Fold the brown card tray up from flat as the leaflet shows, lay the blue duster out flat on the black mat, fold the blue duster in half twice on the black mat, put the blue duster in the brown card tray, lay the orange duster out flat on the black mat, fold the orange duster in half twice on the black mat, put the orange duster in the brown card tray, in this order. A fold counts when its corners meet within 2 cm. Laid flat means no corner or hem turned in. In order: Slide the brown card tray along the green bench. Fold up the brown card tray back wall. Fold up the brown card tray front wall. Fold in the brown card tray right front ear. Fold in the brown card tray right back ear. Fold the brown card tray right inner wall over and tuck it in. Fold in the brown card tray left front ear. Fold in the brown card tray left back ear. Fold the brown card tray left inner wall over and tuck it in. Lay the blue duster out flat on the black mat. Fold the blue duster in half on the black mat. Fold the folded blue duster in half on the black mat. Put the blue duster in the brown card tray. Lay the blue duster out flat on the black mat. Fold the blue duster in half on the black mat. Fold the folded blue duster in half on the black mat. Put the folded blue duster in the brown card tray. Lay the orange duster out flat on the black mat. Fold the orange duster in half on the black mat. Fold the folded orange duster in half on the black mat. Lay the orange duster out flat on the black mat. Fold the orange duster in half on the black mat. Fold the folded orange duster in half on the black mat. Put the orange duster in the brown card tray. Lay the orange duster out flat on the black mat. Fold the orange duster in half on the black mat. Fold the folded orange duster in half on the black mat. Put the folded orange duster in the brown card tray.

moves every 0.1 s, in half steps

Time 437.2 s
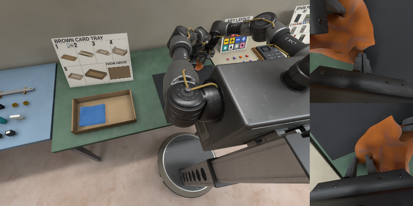C561 R602705454498600500400498492025e638603415 L574704437500600505501505400002e537608393

R500512500500500500495
R498512500500500498500
R496512499500500498493
R496512499498500498500
R496512499498500498494
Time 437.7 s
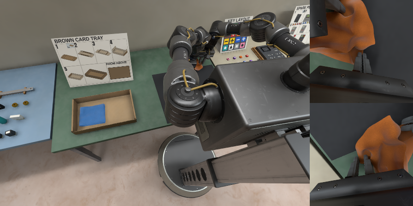C561 R601705455498600500400498493010e637603415 L574704437500600505501505400002e538608393

R496512497
R496512497500500498497
R494512499
R496512499498500498495
R496512499
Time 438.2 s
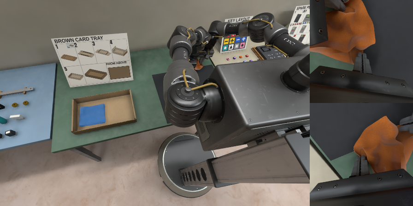C561 R601705454499600500400499493002e635603414 L574704437500600505501505400002e537608393

R496512499
hold
hold
hold
R499504494500506500500 L500494500
R500494490500514500500 L500482498
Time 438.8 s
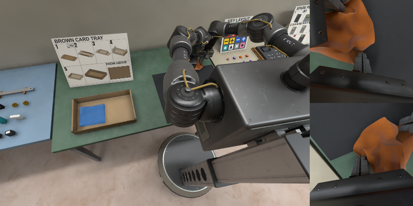C561 R600705454500600500400500494002e635603414 L574704437500600505501505400002e537608393

R502480486500526500500 L499464494
R503466482500534500500 L496450487500498500500
R504458478500538500500 L493444481502496500500e462456508
R504458476500540500500 L488448476502494500500
R506462477502540502500 L484452473502492500500
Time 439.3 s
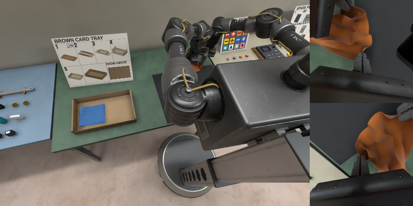C561 R601698450500600500402500522002e643598416 L573693434500600506503506400002e529600395

R506466475502538502500 L483456471502490500500
R506464475504538503500 L481458468502490500500
R503462472504538503500 L481458468504490501500
R505464470504540503500 L481458468504490501500e467454501
R505468470504538503500 L481458468502490502500e478440500
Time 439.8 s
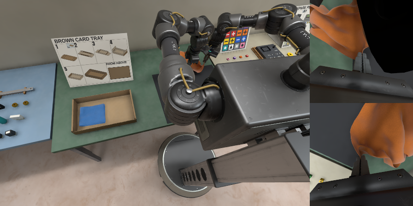C561 R602689443498600504415496553002e653593417 L568682426499600509511510401002e518592395

R505466470504538503500 L481456468502492502500
R505462468504538503500 L483454471502492500500
R501458468503540505500e524476500 L482452473502492500500e479442494
R502454466503540505500e518464499 L482454473500494500500e485430493
R500446464504538503500e512450500 L482454473500494500500
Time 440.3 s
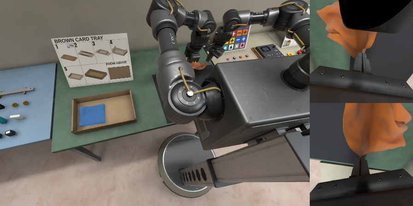C561 R603679436497600508437491577002e660588417 L564671419497599511518511402002e513578394

R501440460504538503500e505438497 L484454473502494500500e482446489
R496434461501536504500e499424494 L484452477502494500500e486440486
R494428461501534504500e497422491 L482450477502496500500
R495426459501532504500e496426489 L482450475502496500500
R495432459501530504500e494428487 L484454475500496500500
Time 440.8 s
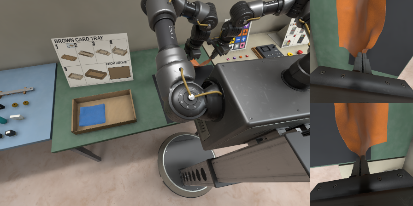C561 R602664427497599512461488591002e661571416 L560660414497599513522513403002e508565391

R495444467500524502500 L485462481500496500500
R496458477500518502500 L490470486500496500500
R498478488 L495484493
L498494498
R502498500
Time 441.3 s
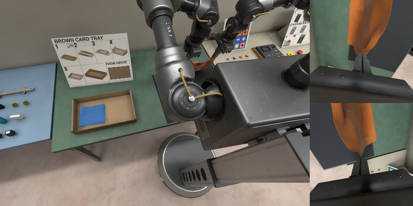C561 R602654421497599513475486596002e660563414 L557653410497599513524513404002e505560389

hold
hold
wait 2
R498498500
hold
hold
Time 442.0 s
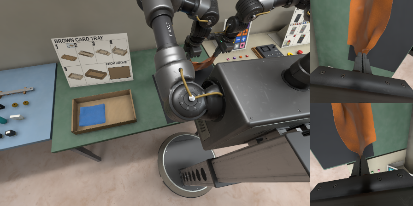C561 R602653421496599513475486596002e660562414 L557653410497599513524513404002e505560389

hold
hold
hold
R505508485 L499508484502500500500
R510516467 L496516465
R511528447502502500500e496510501 L495528444502500500500
